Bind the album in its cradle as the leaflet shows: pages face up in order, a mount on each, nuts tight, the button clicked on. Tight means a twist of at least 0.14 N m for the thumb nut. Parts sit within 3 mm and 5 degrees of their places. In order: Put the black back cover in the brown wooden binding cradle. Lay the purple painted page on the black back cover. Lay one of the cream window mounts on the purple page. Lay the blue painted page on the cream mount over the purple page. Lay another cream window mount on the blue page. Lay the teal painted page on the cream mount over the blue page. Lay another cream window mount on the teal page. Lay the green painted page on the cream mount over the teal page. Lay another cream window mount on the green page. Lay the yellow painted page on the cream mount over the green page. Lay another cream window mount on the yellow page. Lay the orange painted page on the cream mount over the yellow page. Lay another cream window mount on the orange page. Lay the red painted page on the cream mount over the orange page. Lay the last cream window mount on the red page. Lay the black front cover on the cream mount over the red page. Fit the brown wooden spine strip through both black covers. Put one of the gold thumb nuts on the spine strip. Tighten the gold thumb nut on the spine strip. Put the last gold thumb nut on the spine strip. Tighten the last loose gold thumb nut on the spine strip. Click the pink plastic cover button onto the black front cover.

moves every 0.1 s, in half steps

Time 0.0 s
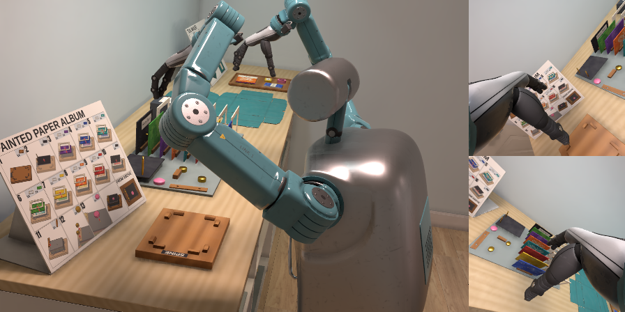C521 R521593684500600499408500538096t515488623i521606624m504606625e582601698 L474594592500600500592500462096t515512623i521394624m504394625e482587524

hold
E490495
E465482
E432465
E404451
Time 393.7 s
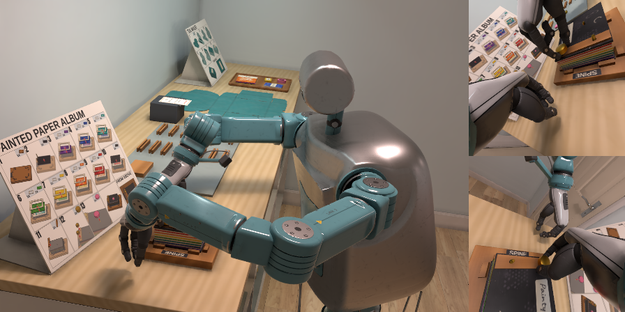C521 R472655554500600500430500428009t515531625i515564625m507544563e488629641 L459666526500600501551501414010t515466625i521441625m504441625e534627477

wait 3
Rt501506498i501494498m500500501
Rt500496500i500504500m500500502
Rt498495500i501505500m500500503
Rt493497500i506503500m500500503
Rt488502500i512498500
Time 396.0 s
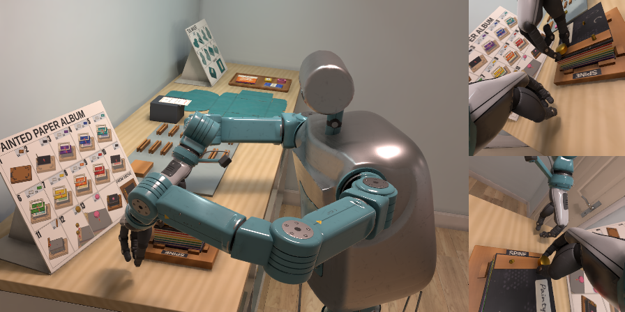C521 R472655554500600500430500428009t514530625i516564625m507545569e488629641 L459666526500600501551501414010t515466625i521441625m504441625e534627477

Rt501496500i498505500
Ri500505500
Rt496498500i504503500
Rt490501500i510499500
Rt486505500i513495500
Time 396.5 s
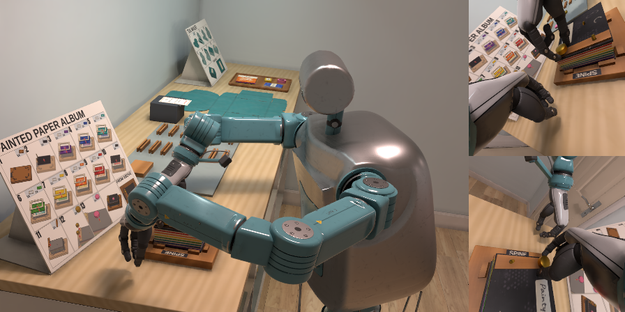C521 R472655554500600500430500428015t511527625i519569625m507545569e488629641 L459666526500600501551501414010t515466625i521441625m504441625e534627477

Rt487507499i512493500
Rt495509499i505492499
Rt504511499i498489498
Rt510513499i494487497
Rt512509500i494490498
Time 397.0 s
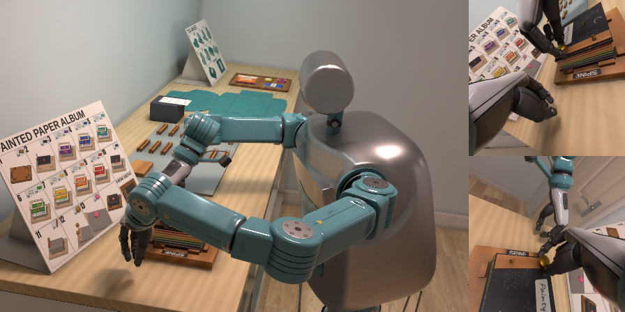C521 R472655554500600500430500428001t501536625i528558625m507545569e488629641 L459666526500600501551501414010t515466625i521441625m504441625e534627477

hold
Rt511509499i495492497
Rt511510498i495491496
Rt511510497i494491496
Rt511511496i494491495
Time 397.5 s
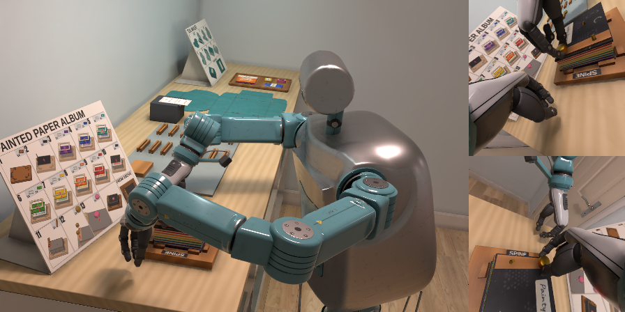C521 R472655554500600499430500428006t507532626i523561626m507545569e488629641 L459666526500600501551501414010t515466625i521441625m504441625e534627477

Rt511512496i494490496
Rt511513496i495489496
hold
Rt503500500i497501500
Rt501498499i499503500
